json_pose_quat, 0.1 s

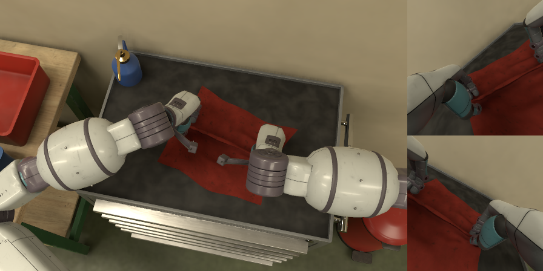R 634 18 21, 0 0 -100, 98 -20 0, 0, tips 21 47 154, 30 63 155, 6 60 153. L 683 236 23, 0 0 -100, -98 21 0, 22, tips 21 -37 153, 30 -79 154, 6 -79 154. Camera 270 101 1030, 36 8 -93, 20 -98 -1
{"right": {"position": [0.634, 0.018, 0.021], "rotation": [0.002, -0.776, -0.631, 0.000], "gripper": 0.000, "thumb": [0.021, 0.047, 0.154], "index": [0.030, 0.063, 0.155], "middle": [0.006, 0.060, 0.153]}, "left": {"position": [0.683, 0.236, 0.023], "rotation": [0.000, -0.627, 0.779, -0.003], "gripper": 0.022, "thumb": [0.021, -0.037, 0.153], "index": [0.030, -0.079, 0.154], "middle": [0.006, -0.079, 0.154]}}

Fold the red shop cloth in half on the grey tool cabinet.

{"right": {"position": [0.635, 0.018, 0.017], "rotation": [0.001, -0.776, -0.631, 0.000], "thumb": [0.026, 0.085, 0.136], "index": [0.028, 0.036, 0.142], "middle": [0.007, 0.050, 0.148]}, "left": {"position": [0.685, 0.235, 0.023], "gripper": 0.021, "index": [0.030, -0.078, 0.154], "middle": [0.006, -0.079, 0.155]}}
